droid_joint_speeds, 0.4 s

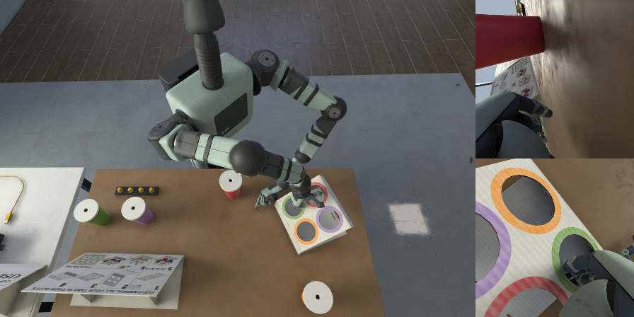R joints 117 -13 35 94 18 -14 134, 471 73 132, 32 68 -66, -26 -60 -75, 81, tips 14 -9 104, 17 90 104, 3 90 105, -10 90 102. L joints 75 23 37 98 -23 -7 -173, 352 -35 13, 47 -55 -69, 67 74 -12, 59, tips 8 9 103, 12 -89 104, 6 -36 62, -8 -34 56. Torso joints 799. Base. Camera 555 -338 1106, -38 31 -87, 70 72 -5

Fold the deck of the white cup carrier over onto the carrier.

[0.29, 0.19, 0.03, 0.38, 0.04, -0.03, 0.00, 0.00, -0.001, -0.002, 0.000, 0.000, 0.000, 0.000, 0.000, 0.000, 0.000, 0.000, 0.000, 0.000, 0.00, 0.00, 0.00, 0.00, 0.00, 0.00, 0.00, 0.44, 0.008, 0.001, -0.003, 0.000, 0.000, 0.000, 0.000, 0.000, 0.000, 0.000, 0.000, 0.000, -0.001, 0.000, 0.000, 0.000]
